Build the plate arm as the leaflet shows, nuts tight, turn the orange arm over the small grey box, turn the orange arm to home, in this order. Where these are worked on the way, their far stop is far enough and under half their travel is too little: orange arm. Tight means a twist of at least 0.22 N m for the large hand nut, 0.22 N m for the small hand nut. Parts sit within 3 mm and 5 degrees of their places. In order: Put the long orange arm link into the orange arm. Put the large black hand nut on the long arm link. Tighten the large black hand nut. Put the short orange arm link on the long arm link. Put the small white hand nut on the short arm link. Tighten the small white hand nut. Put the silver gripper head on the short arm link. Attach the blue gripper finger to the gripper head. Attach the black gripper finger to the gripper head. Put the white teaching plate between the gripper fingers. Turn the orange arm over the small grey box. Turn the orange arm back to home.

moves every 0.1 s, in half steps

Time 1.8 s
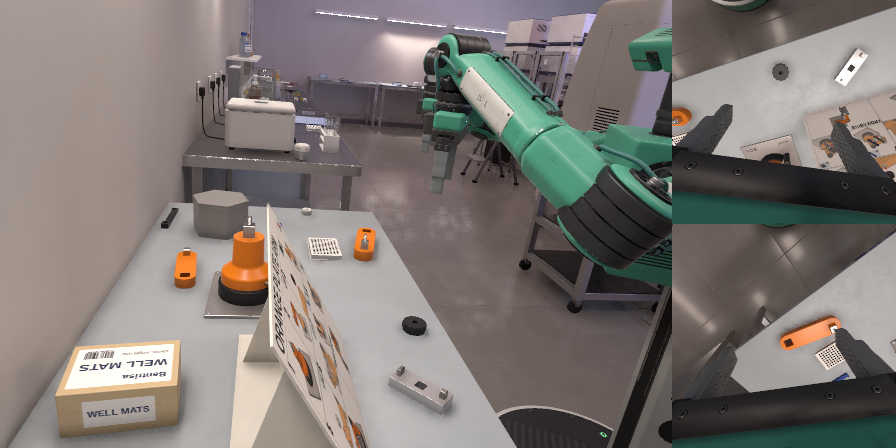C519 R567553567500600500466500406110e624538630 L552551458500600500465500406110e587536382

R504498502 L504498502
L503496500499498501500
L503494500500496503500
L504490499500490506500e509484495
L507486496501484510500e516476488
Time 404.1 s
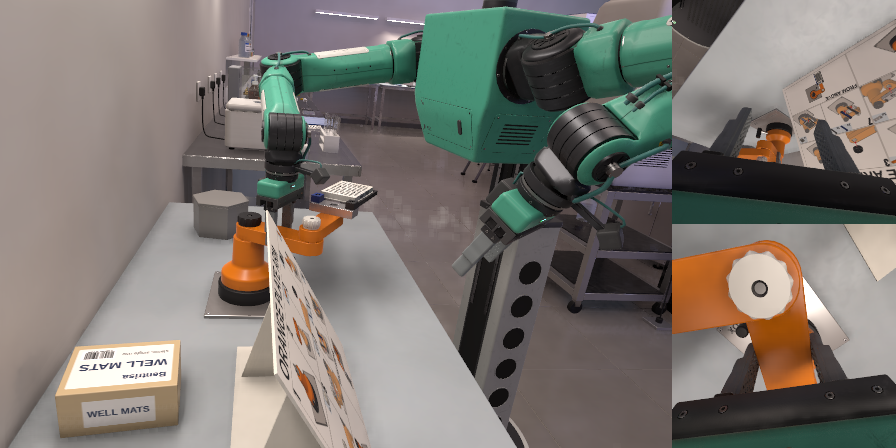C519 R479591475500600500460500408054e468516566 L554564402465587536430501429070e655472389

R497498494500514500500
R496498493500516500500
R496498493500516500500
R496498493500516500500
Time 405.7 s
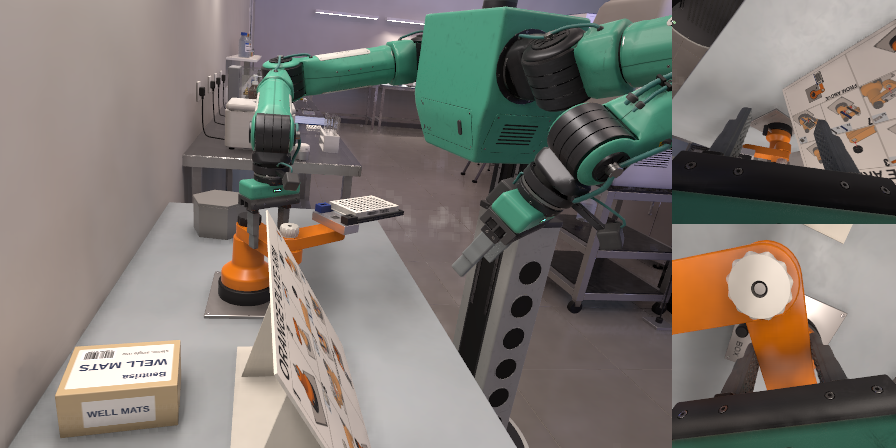C519 R474591469500600500423500436054e469518560 L554564402465587536430501429070e655472389

R493498496500516500500
R493498496500516500500
R493498496500516500500
R493498496500516500500
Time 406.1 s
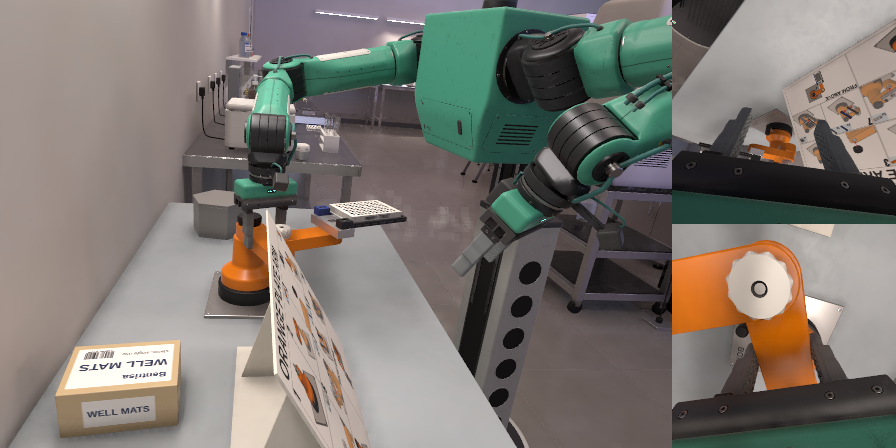C519 R472591467500600500415500447054e470518559 L554564402465587536430501429070e655472389

R492498497500516500500
R492498497500516500500
R492498497500516500500
R492498497500514500500
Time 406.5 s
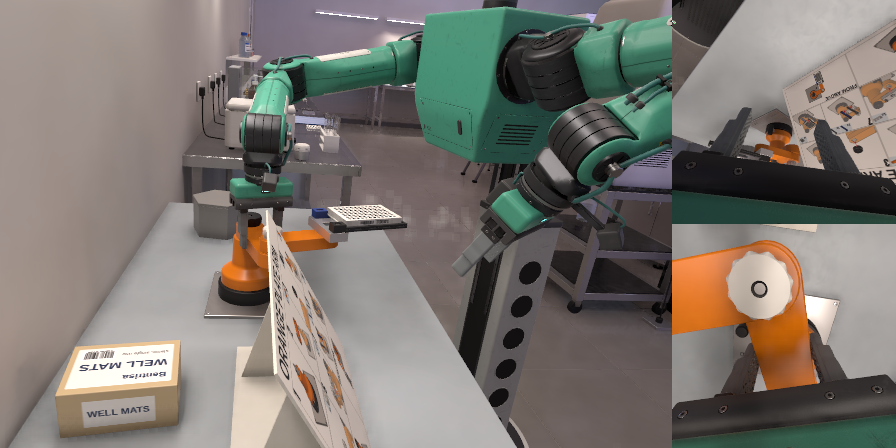C519 R470591466500600500409500457054e470518558 L554564402465587536430501429070e655472389

R492498497500514500500
R492498497500516500500
R492498497500518500500
R492498497500518500500
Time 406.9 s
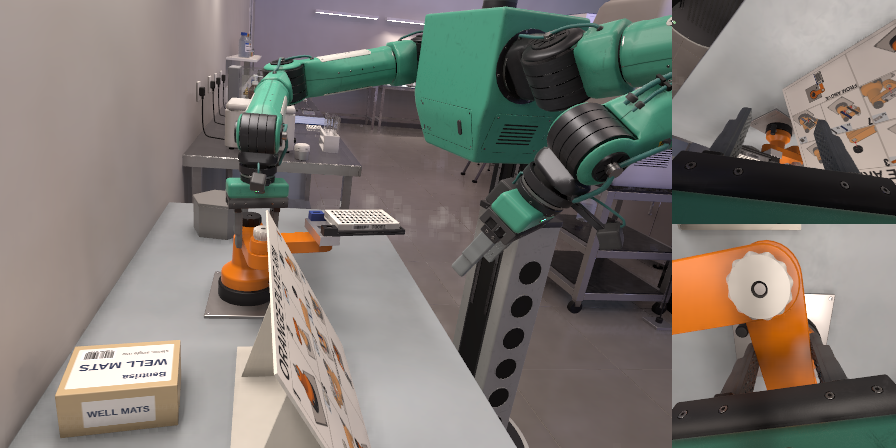C519 R468591466500600500405500469054e471519557 L554564402465587536430501429070e655472389

R492498497500516500500
R494498500500512500500
R497498500500508500500
R497500500500506500500
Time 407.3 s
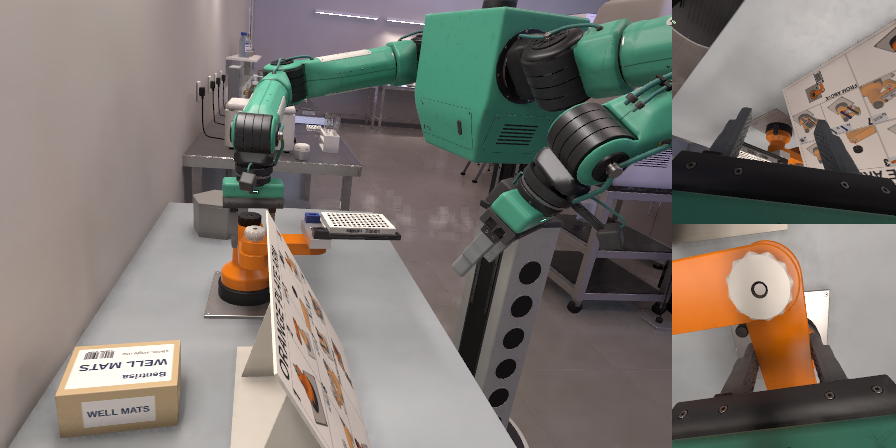C519 R467591465500600501402500478054e471519557 L554564402465587536430501429070e655472389

R496500498500508500500
R496500498500508500500
R497500500500506500500
R497498500499506501500
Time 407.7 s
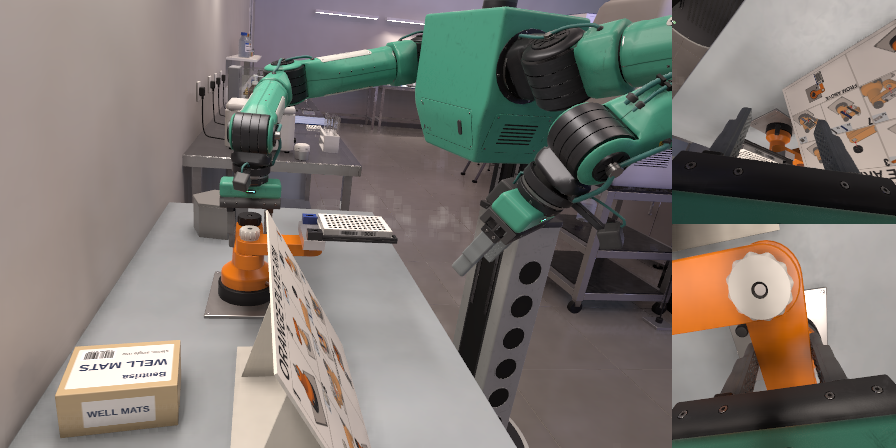C519 R465591465500600501401500484054e471519556 L554564403465587536430501429070e655472389

R496498501499508501500
R496498501499508501500
R496498501500510500500
R493498501500512500500
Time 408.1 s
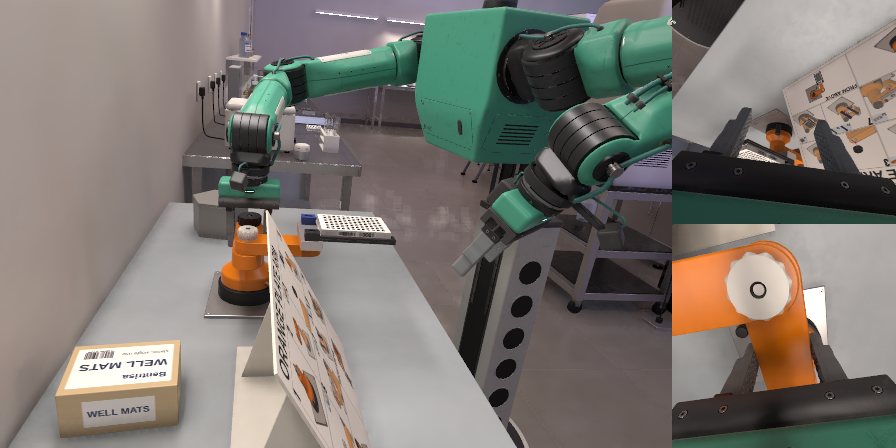C519 R465591465500600501401500488055e471519556 L554564402465587536430501429070e655472389

R492498500500512500500
R492498500499512501500
R501498501500500500500
R501498501500498500500
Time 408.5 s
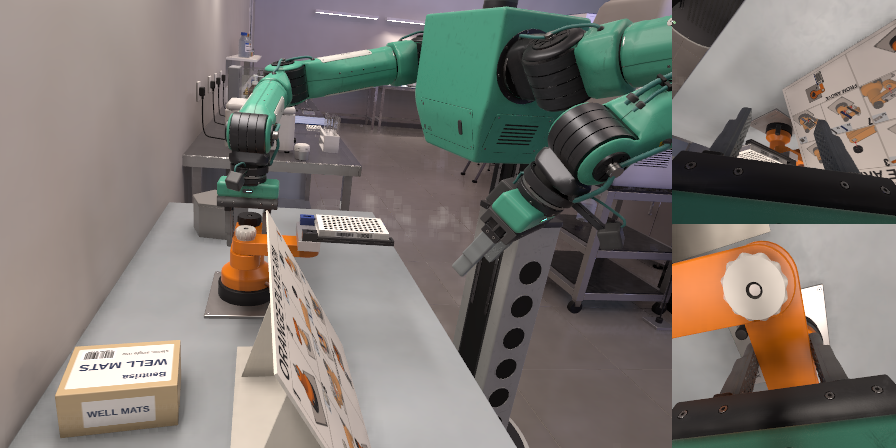C519 R465591465500600501400500492055e471519556 L554564402465587536430501429070e655472389

hold
hold
hold
hold
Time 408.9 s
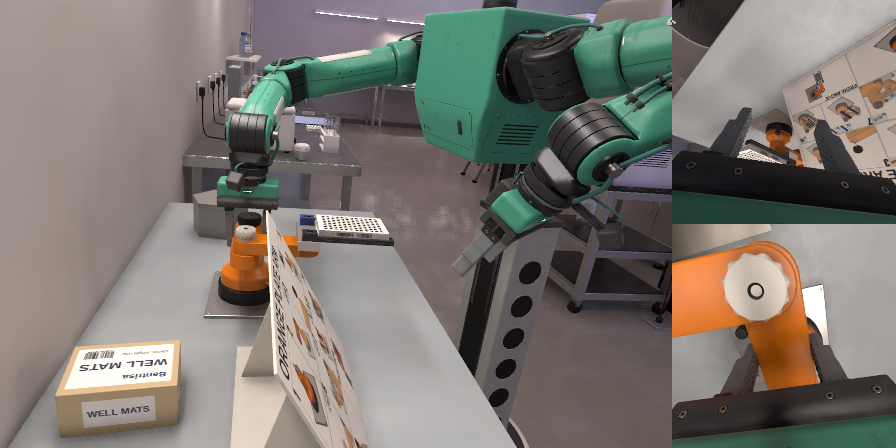C519 R465591465500600501400500492055e471519556 L554564402465587536430501429070e655472389

R501498501499502501518
hold
hold
R503498503
hold
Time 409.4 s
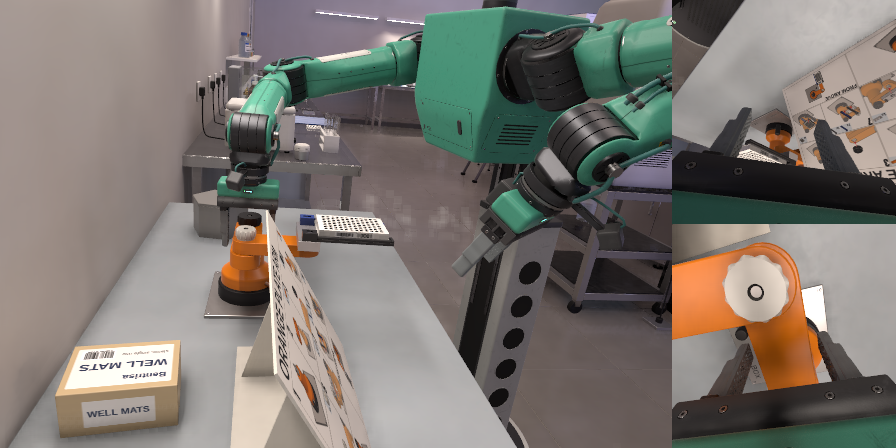C519 R465591465500600501400500492073e471519556 L554564402465587536430501429070e655472389

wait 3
R503496503
R503490503
R501480501
R501466501
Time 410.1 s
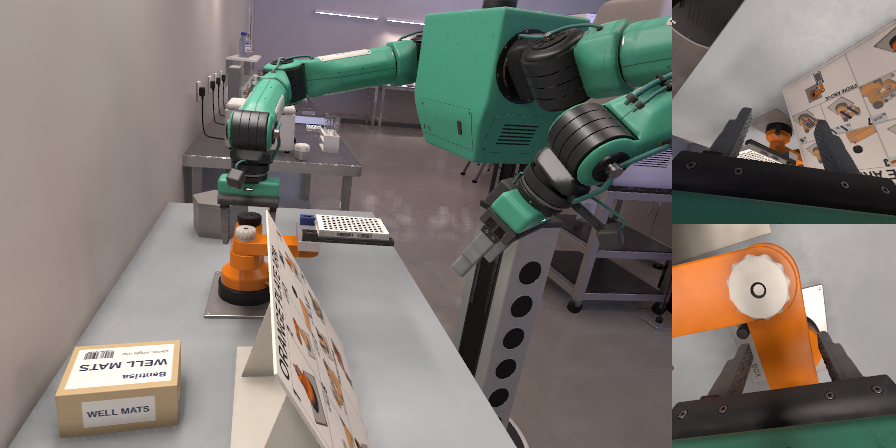C519 R465589465500600501400500492073e471518556 L554564402465587536430501429070e655472389

R503452503500500500505
R503442503497498500500
R501436501
R503434503
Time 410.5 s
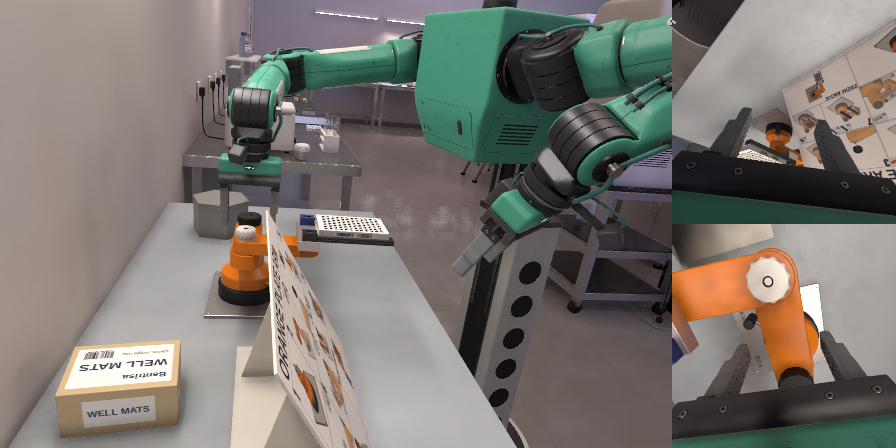C519 R465578465500600499400500492078e469513558 L554564402465587536430501429070e655472389

R503432503500498500500
R508432503
R514434501500498500504
R524440499
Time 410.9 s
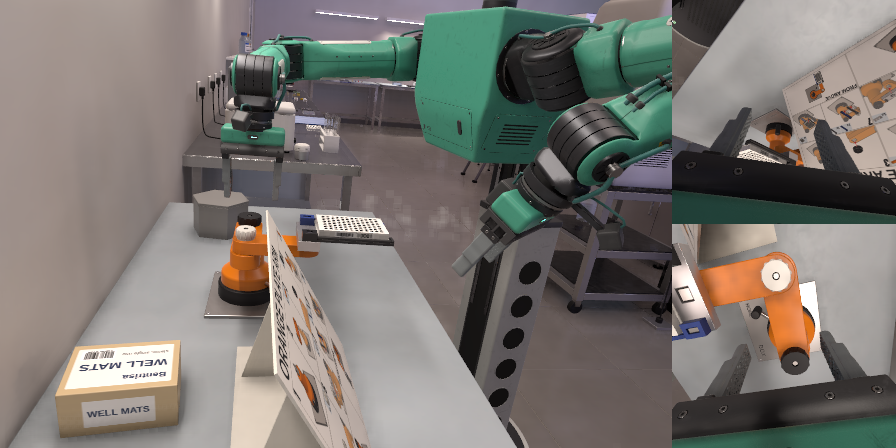C519 R466565465500600499400500490080e468505558 L554564402465587536430501429070e655472389

R531444495500498500506
R539446492
R544448489500500500505
R546450488500500500500
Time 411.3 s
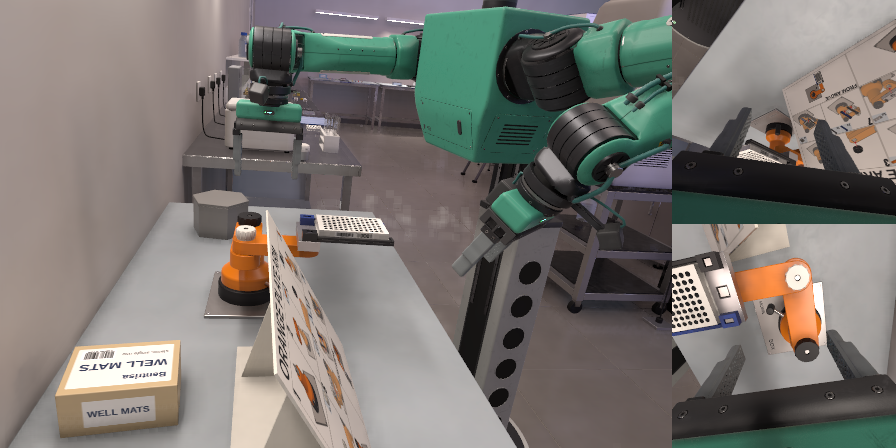C519 R474554462500600499401500490091e468500556 L554564402465587536430501429070e655472389

R543452487500500500505
R546452488
R546450488500498500504
R544450489
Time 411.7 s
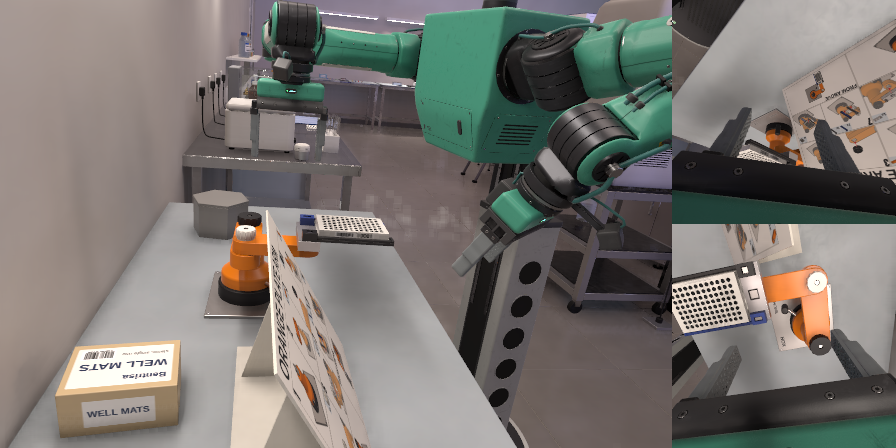C519 R483544459500600499401499489100e470494552 L554564402465587536430501429070e655472389

R544450492500500500505
R544450492
R544452492500500500504
R539454492500498500500
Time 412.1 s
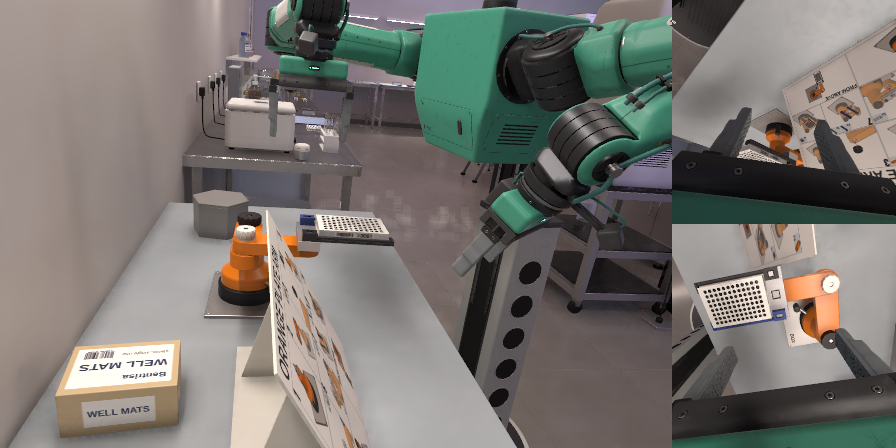C519 R492534457499600500401499489109e472489548 L554564402465587536430501429070e655472389

R533462494
R521472497
R513484499
hold
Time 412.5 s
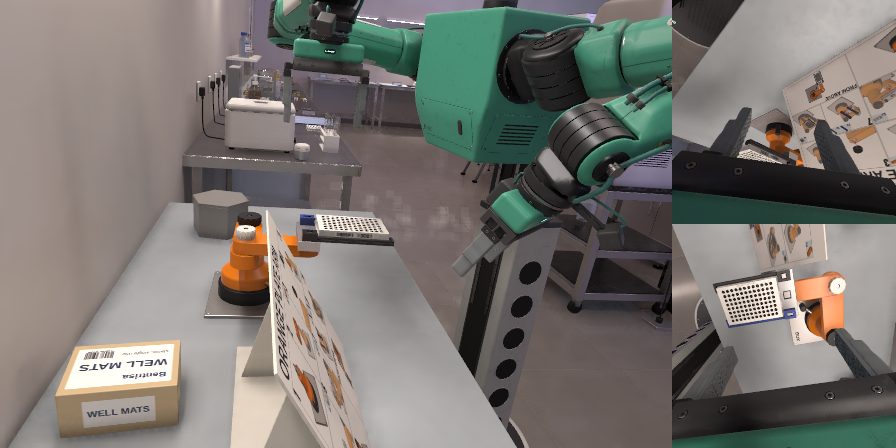C519 R496528455499600500401499488109e474485545 L554564402465587536430501429070e655472389

R503496503
hold
hold
hold
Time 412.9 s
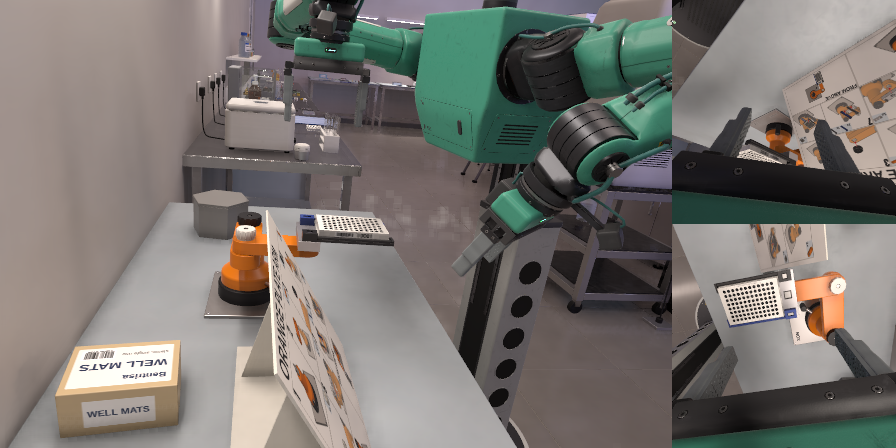C519 R497528455500600500401499488109e474485545 L554564402465587536430501429070e655472389

hold
hold
hold
hold
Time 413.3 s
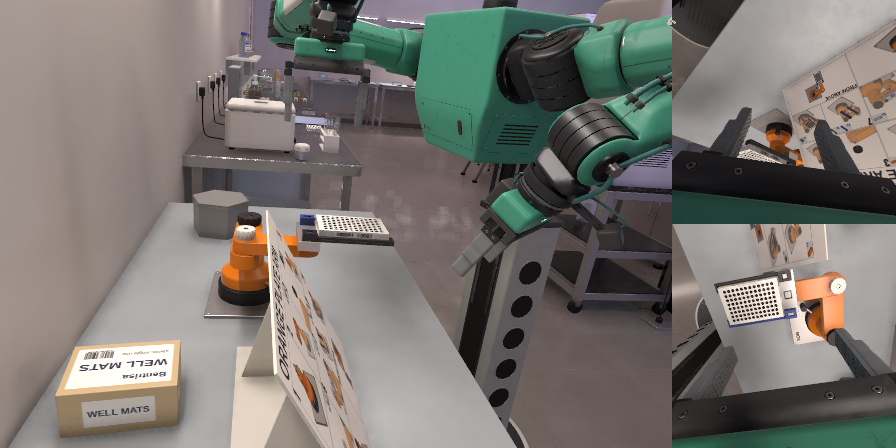C519 R497528455500600500401499488109e474485545 L554564402465587536430501429070e655472389

done
